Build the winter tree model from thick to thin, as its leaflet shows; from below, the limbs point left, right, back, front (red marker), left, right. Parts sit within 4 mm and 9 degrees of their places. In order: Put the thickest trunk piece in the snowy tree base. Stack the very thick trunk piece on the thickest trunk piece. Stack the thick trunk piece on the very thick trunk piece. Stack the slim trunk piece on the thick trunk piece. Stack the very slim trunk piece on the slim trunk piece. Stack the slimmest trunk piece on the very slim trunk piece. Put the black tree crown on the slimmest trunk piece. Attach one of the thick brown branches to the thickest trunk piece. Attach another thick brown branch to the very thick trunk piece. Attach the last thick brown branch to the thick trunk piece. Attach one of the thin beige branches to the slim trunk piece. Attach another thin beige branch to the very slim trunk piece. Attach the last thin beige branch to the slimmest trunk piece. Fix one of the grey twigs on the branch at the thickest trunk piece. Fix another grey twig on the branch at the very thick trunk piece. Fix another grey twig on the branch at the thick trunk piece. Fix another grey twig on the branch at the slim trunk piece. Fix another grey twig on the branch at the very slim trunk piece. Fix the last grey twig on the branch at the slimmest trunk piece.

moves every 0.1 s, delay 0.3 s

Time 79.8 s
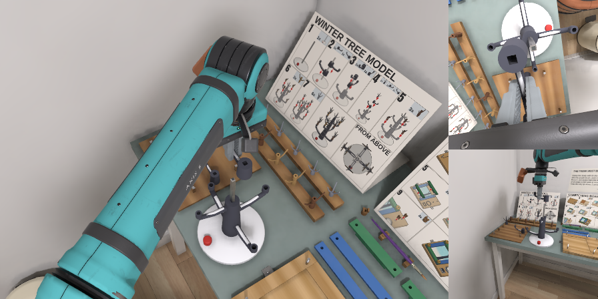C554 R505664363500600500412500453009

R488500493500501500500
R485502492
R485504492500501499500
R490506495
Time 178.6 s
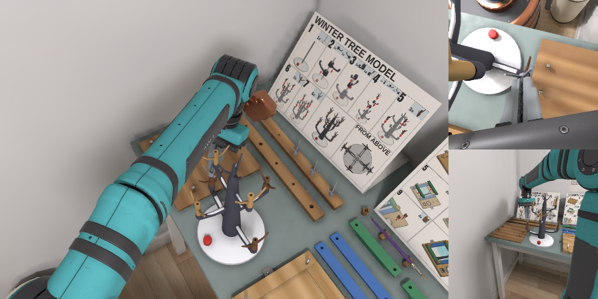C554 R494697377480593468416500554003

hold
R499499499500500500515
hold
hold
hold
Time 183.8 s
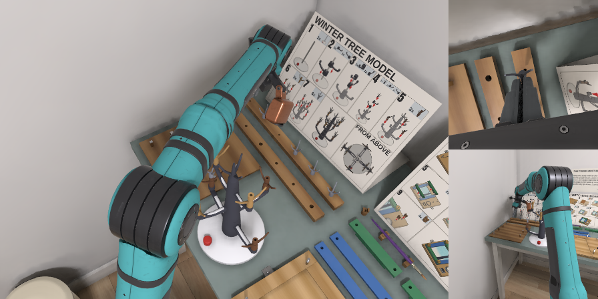C554 R523717456487597522587500550003

R510458429500499502500
R510459425500499502500
R510459421500499502500
R509459418500500502500
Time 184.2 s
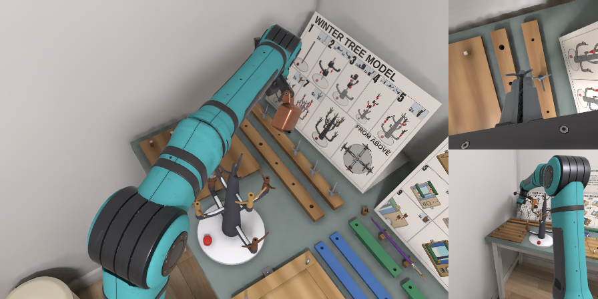C554 R524705439485596523586501550003

R506460417500500502500
R505462417500500502500
R505464417
R507467416
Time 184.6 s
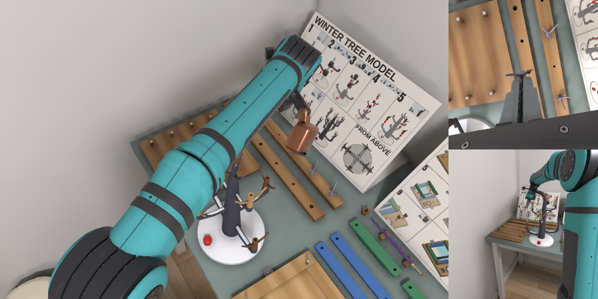C554 R528692414482595524586503551003

R506470414499500501500
R506473413
R503479413
R500485415499501499500
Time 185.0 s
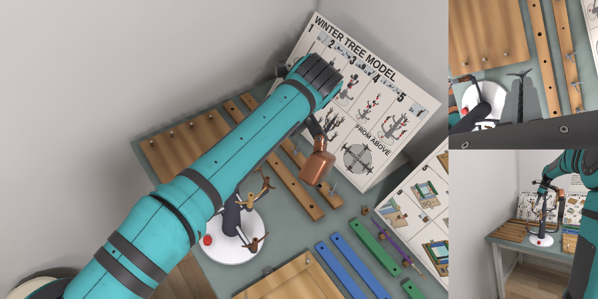C554 R530681387481595525586504551003

R494492417499501498500
R487498421499501497500
R480506427498501496500
R475513435498502496500
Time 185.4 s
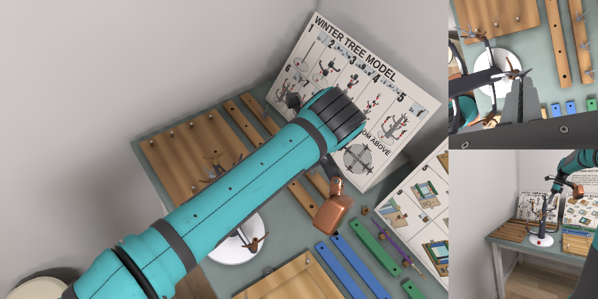C554 R531674360481595525586504550003

R474519446498502496500
R475522457498502496500
R482522471498501497500
R488519483
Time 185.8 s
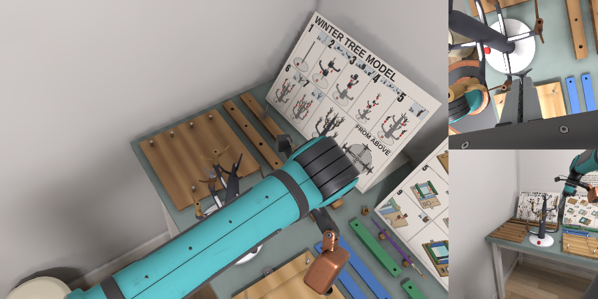C554 R524676337485596524587502549003

R495512492
hold
hold
hold
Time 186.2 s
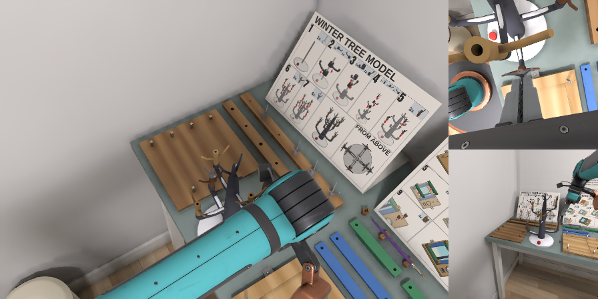C554 R519683328488597523588500548003

hold
R499500498
R499501498
R498502498
R498502499
R498503499
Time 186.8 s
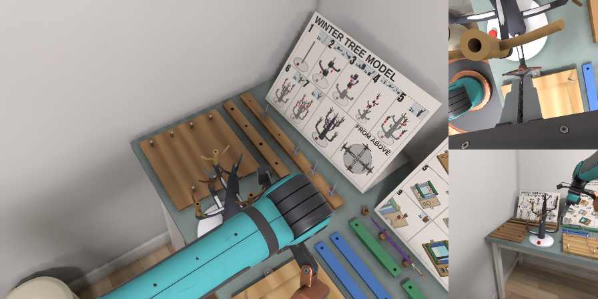C554 R518685328488597523588500548003

R498504499
R499505499
R499505499
R499507499
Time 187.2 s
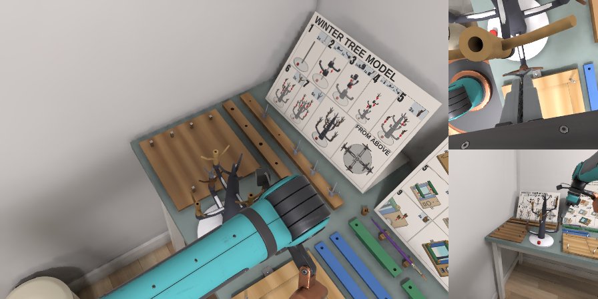C554 R518686328488597523588500548003

R500499499
hold
R500499500
hold
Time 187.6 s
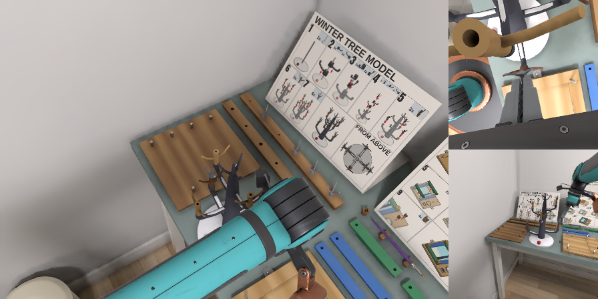C554 R518686327488597523588499548003

hold
hold
hold
R499499499
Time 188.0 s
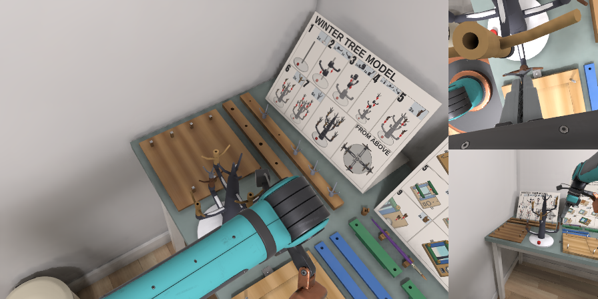C554 R518686327488597523588500548003

R498500499
R498502499
R498504499
R499506499500501501500
R499508500
R500499500500500500500
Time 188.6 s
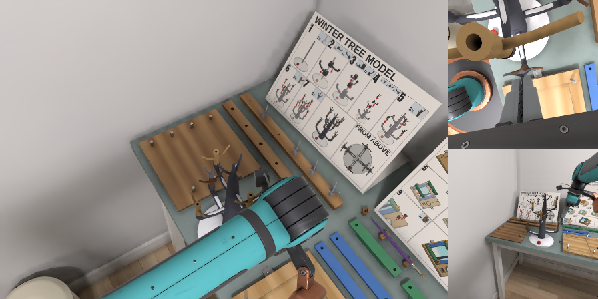C554 R517686327488597523588500548003

hold
hold
hold
hold
